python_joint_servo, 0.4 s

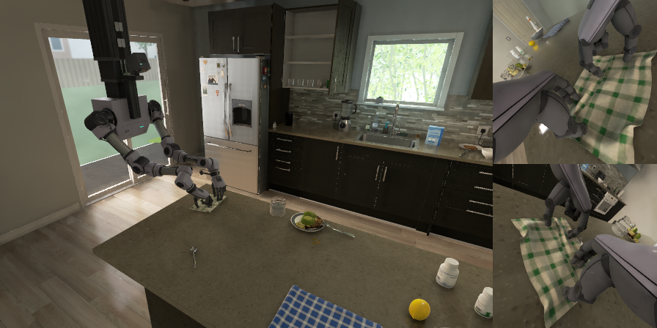R joints 30 -15 63 11 -64 -38, 617 -61 15, -2 4 -100, 76 65 1, 48, tips 15 15 124, 23 78 126, 5 79 125, -11 40 66, -27 38 60. L joints 34 -15 56 9 -59 -32, 640 62 15, -2 -5 -100, -82 58 -2, 48, tips 15 -15 125, 23 -78 125, 5 -78 125, -11 -41 66, -27 -38 59. Torso joints 600. Base. Camera 1437 -1236 852, -38 85 -37, 91 41 0
right.servo_j([0.529, -0.259, 1.099, 0.196, -1.122, -0.655])
right.gripper.move(0.048)
right.move_thumb(0.015, 0.015, 0.124)
right.move_index(0.023, 0.078, 0.126)
right.move_middle(0.005, 0.079, 0.125)
right.move_ring(-0.011, 0.040, 0.066)
right.move_little(-0.027, 0.038, 0.060)
left.servo_j([0.595, -0.255, 0.980, 0.165, -1.031, -0.558])
left.gripper.move(0.048)
left.move_thumb(0.015, -0.015, 0.125)
left.move_index(0.023, -0.078, 0.125)
left.move_middle(0.005, -0.078, 0.125)
left.move_ring(-0.011, -0.041, 0.066)
left.move_little(-0.027, -0.038, 0.059)
torso.move(0.600)
base.move(0.000, 0.000, 0.000)

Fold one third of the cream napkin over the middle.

right.servo_j([0.528, -0.259, 1.097, 0.194, -1.124, -0.654])
right.move_thumb(0.014, 0.015, 0.124)
right.move_middle(0.005, 0.078, 0.126)
right.move_ring(-0.011, 0.039, 0.066)
left.servo_j([0.590, -0.255, 0.982, 0.168, -1.028, -0.560])
left.gripper.move(0.049)
left.move_thumb(0.016, -0.014, 0.124)
left.move_ring(-0.011, -0.041, 0.065)
base.move(-0.013, 0.013, -0.021)
